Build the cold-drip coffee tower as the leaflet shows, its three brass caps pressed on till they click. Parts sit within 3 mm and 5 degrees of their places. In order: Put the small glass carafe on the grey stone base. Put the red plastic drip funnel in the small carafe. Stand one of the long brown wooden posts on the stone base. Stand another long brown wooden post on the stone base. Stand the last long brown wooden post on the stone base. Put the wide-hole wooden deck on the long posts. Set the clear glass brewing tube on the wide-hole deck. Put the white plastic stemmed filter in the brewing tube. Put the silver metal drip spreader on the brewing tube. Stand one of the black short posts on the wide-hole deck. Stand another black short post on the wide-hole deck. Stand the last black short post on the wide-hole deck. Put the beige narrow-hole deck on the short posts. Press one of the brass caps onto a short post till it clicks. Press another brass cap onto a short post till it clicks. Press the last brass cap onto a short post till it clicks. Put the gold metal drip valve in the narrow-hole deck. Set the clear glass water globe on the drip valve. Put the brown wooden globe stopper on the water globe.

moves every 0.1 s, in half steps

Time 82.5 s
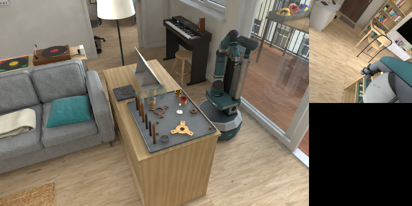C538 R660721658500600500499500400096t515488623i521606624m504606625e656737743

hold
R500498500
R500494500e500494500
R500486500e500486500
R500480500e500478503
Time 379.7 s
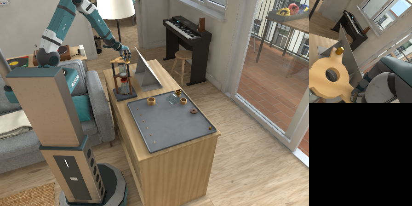C538 R438688626511599505556490582000t515536624i519542622m502561627e389564560

R500500500t500496500i500505501m500504500
Rt501491500i499518503m500509499
Rt501488500i500524503m501513498
Ri501518502m501509498
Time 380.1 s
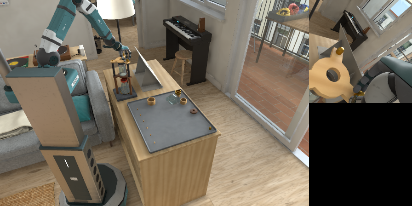C538 R438688626511599505556490582020t515528624i519557624m503569626e389564560

Ri502514501m501503499
Rm501498500
hold
hold
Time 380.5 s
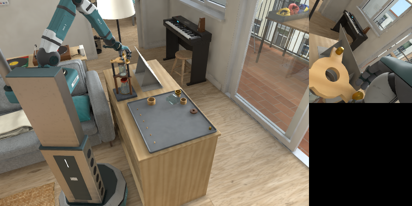C538 R438688626511599505556490582033t515523624i521570625m504572625e389564560

hold
R502500499500502503500i500501500
R504500499499504506500
R506502498497506507500
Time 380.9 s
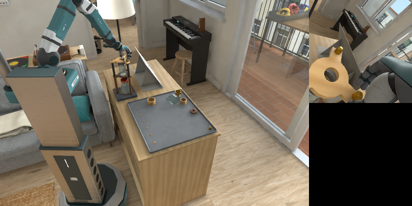C538 R439688626509600504558491581034t515522624i521571625m504571625e389565560

R508502497497506507500
R508502497499506506500
R506502498499506506500
R506502498499506506500
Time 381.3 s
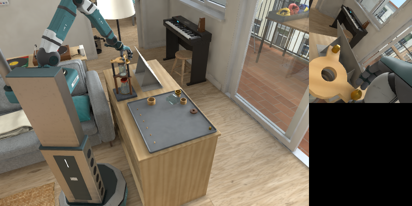C538 R440688626504600503562495578034t515522624i521571625m504571625e390565560

R505502497499506506500
R503500498
hold
hold
hold
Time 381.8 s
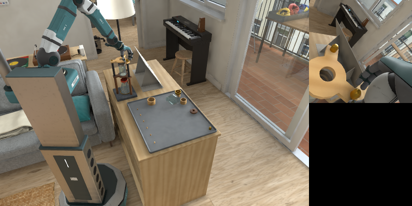C538 R440688625503600503564496577034t515522624i521571625m504571625e390565560

Rt500504500i500495500m500495500
hold
Rt500504500i500495500m500495500
Rt500503500i500495500m500495500
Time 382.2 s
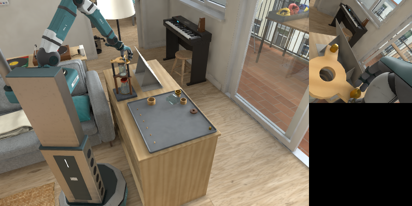C538 R440688625503600503564496577025t515526624i521566625m504566625e390565560

Rt500503500i500495500m500495500
Rt500503500i500495500m500495500
Rt500503500i500495500m500495500
Rt500504500i500495500m500495500
